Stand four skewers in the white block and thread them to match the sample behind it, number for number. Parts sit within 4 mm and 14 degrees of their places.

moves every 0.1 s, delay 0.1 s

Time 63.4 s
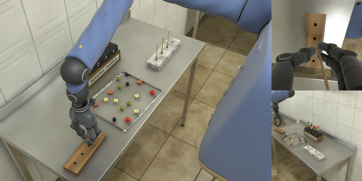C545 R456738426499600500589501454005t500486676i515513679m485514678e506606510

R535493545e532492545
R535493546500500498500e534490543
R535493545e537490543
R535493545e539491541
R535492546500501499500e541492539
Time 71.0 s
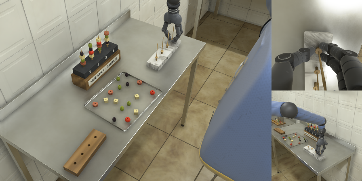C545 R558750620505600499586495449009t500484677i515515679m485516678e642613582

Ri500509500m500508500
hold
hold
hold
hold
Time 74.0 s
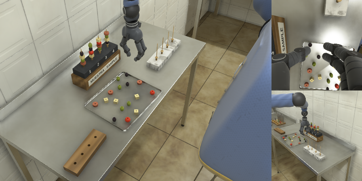C545 R498731548502600500586498449030t500473677i515526679m485526678e594604577

R467517459e457514487
R467518459500500501500e460517487
R466517460e460516485
R468518460500500502500e461517483
R471516463e465515484
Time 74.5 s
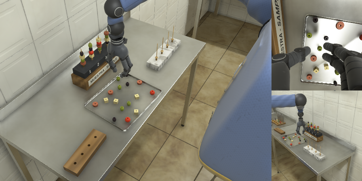C545 R480741527502600500586499449030t500473677i515526679m485526678e571611570

R475512470
R482509477
R488507484
R494502491
hold
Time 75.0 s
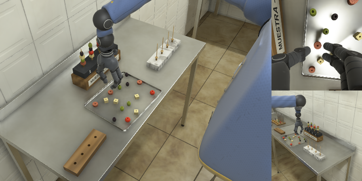C545 R470747515501600500586499449030t500473677i515526679m485526678e556616562

hold
hold
R500505498
R500511498
R501515498
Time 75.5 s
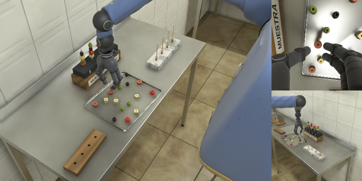C545 R470749514500600500586500450030t500473677i515526679m485526678e556617562

R501514498
R501515497
R500514498501500501500
R500512498
R501509498
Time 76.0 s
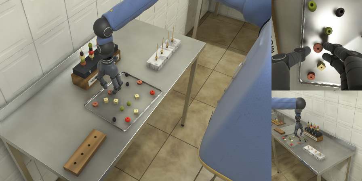C545 R470757514500600500586500449030t500473677i515526679m485526678e555623561

R501505498
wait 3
R500499499
R500501499
R501502499
R501502499
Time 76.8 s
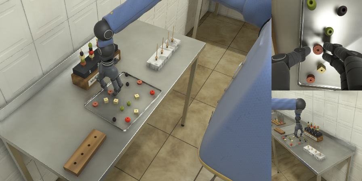C545 R470760514500600500586500449030t500473677i515526679m485526678e554625561

R500501499
R500498499
Ri500500499
hold
hold
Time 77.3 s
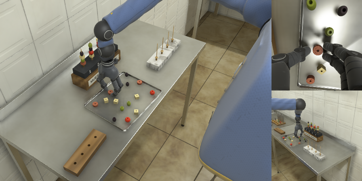C545 R470760514500600500586500449030t500473677i515525678m485526678e554625561

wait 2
Ri500500501
R501499498t500505500i500497501m500495500
Rt500506500i500496501m500494500
Rt500506500i500495500
Rt500506500i500494500m500494500
Rt500506500i500494500m500494500
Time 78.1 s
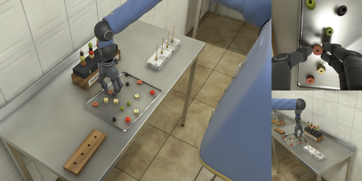C545 R470760514500600500586500449021t500478677i515522679m485521678e554625561

Rt500501500i500499500m500494500
Rt500503499i500497499m500498499
Rt500505497i500496498m500497498
Ri500497498m500499498
Rt500504498
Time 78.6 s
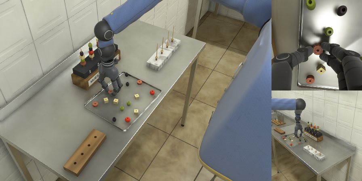C545 R470760514500600500586500449016t500480677i515520679m485518679e554625561

Ri500497499m500498499
hold
hold
R500491499
R500482499
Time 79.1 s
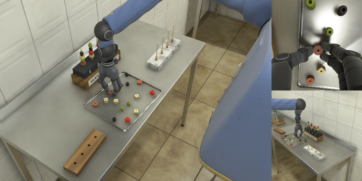C545 R470760514500600500586500449016t500481676i515520678m485519678e554625561

R503471502m500497499
R509466505
R519466515i500496499
R528471524t500504499
R534477531
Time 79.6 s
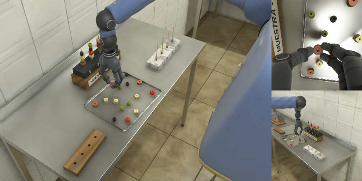C545 R474747517499600501586501449016t500481676i515520678m485519678e561617565

R535479532e541483518
R536481532
R535480531
R536481531
R536480532
